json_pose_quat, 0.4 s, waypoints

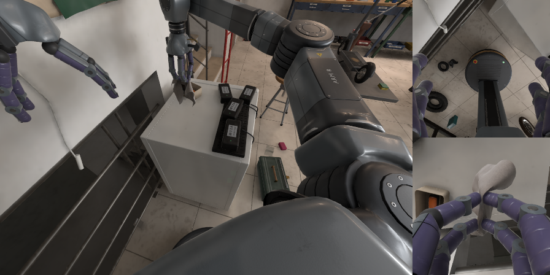R 743 -251 1072, 0 0 -100, -61 79 0, 0, tips 22 -8 177, 22 11 177, -22 7 176, -22 -11 176. L 525 104 1216, 0 0 -100, 0 -100 0, 151, tips 22 88 176, 22 -88 176, -22 -88 176, -22 88 176. Head -28 50. Camera 117 -36 1424, 56 -30 -77, -47 -88 0
{"right": {"position": [0.743, -0.251, 1.072], "rotation": [0.000, -0.321, 0.947, 0.001], "gripper": 0.000, "thumb": [0.022, -0.008, 0.177], "index": [0.022, 0.011, 0.177], "middle": [-0.022, 0.007, 0.176], "ring": [-0.022, -0.011, 0.176]}, "left": {"position": [0.525, 0.104, 1.216], "rotation": [0.000, 1.000, 0.000, 0.001], "gripper": 0.151, "thumb": [0.022, 0.088, 0.176], "index": [0.022, -0.088, 0.176], "middle": [-0.022, -0.088, 0.176], "ring": [-0.022, 0.088, 0.176]}, "head": [-0.493, 0.880]}

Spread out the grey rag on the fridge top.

{"right": {"position": [0.761, -0.290, 1.076], "rotation": [-0.002, -0.377, 0.926, -0.002], "thumb": [0.022, 0.011, 0.168], "index": [0.022, -0.014, 0.165], "middle": [-0.022, -0.016, 0.163], "ring": [-0.022, 0.013, 0.164]}}
